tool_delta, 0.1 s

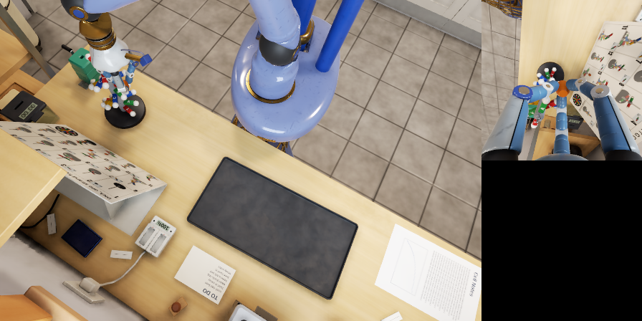R -268 680 492, 1 100 0, -69 1 -73, 15, tips 0 -14 146, 15 8 146, -14 8 146. Base. Camera 961, 5 92 38, 100 -6 0

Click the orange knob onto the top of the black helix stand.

R448499487500499500485t500519488i474485481m526486483 B500500500
